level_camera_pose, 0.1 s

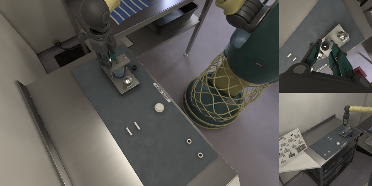R -127 571 425, 0 100 0, 40 0 92, 33. Camera 755, 1 90 43, 100 -2 0
R468643356500600500540500592033

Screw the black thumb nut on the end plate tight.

R468643356500600500494500600033
